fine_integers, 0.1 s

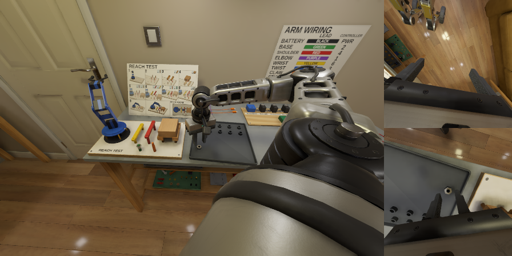R 334 -380 50, 0 -1 -100, 43 90 0, 32. L 236 327 343, 0 0 -100, 0 100 0, 110. Base. Head -48 40. Camera 97 -64 455, 51 -57 -64, -75 -67 0
33416,-37969,4970,6926,30620,-87,3209,23627,32728,34336,0,31415,1,11000,0,0,0,-8426,6946

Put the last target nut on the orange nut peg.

33413,-37885,4525,7070,30587,-82,3209,23626,32728,34335,0,31415,0,11000,-2,1,0,-8420,6944
